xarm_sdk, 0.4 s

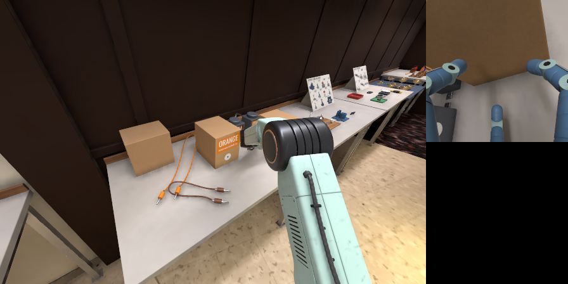R 606 -394 91, 37 -80 -48, -57 20 -79, 86, tips 0 -52 146, 44 25 146, -43 25 147. Base. Camera 63 174 564, 76 -34 -55, -41 -91 0
arm.set_servo_cartesian([606.1, -394.2, 91.2, -121.0, -22.5, -142.1])
arm.set_gripper_position(514)
arm.move_thumb(0.0, -51.7, 146.4)
arm.move_index(44.3, 25.3, 146.4)
arm.move_middle(-43.4, 25.1, 146.6)
base.move(0.0, 0.0, 0.0)

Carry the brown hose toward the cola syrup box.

arm.set_servo_cartesian([603.6, -382.0, 103.1, -121.7, -23.4, -141.8])
arm.set_gripper_position(370)
arm.move_thumb(0.0, -39.2, 146.4)
arm.move_index(33.3, 19.3, 146.4)
arm.move_middle(-33.4, 19.1, 146.6)
